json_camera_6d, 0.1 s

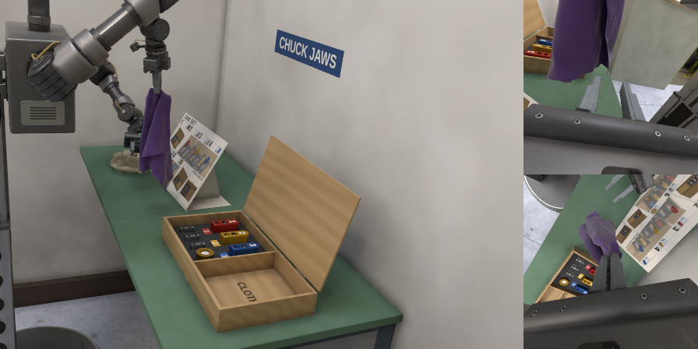R -355 -291 1825, -5 86 50, 21 -48 85, 3. L -460 -85 2000, 18 47 -86, -97 -7 -24, 31. Base. Camera 880, 12 -93 -35
{"right": {"position": [-0.355, -0.291, 1.825], "rotation": [-0.977, -0.149, 0.154, 0.208, -0.481, 0.851], "gripper": 0.003}, "left": {"position": [-0.460, -0.085, 2.000], "rotation": [0.175, -0.877, -0.447, -0.967, -0.069, -0.244], "gripper": 0.031}, "base": [0.000, 0.000, 0.000]}

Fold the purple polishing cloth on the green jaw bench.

{"right": {"position": [-0.354, -0.291, 1.825], "rotation": [-0.977, -0.149, 0.153, 0.207, -0.482, 0.851], "gripper": 0.004}, "left": {"position": [-0.447, -0.073, 1.979], "rotation": [0.250, -0.848, -0.468, -0.962, -0.161, -0.221], "gripper": 0.031}, "base": [0.000, 0.000, 0.001]}
